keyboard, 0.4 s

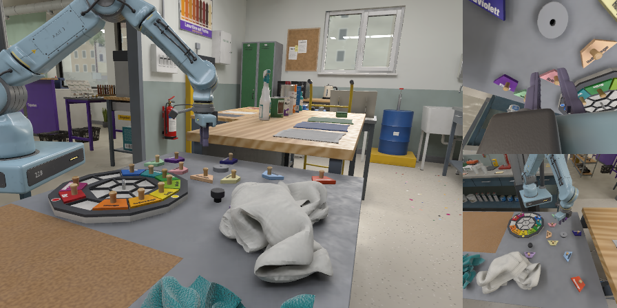R -84 175 920, 1 100 0, 32 0 -95, 25. Base. Camera 268, 1 23 97, 100 -3 0

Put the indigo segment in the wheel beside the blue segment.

> d51 f6 w57 q13
